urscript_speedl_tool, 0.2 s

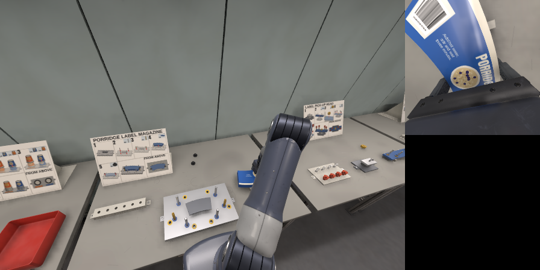R 340 739 483, 0 100 0, 24 0 -97, 97. Base. Head -14 39. Camera 1623, 0 63 78, 100 0 0

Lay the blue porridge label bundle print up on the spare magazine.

speedl(in_tool([0.004, -0.001, -0.005, 0.00, 0.00, 0.00]), a=5)
rq_move(53)
set_base([0.000, 0.000, 0.00])
set_head([0.00, 0.00])
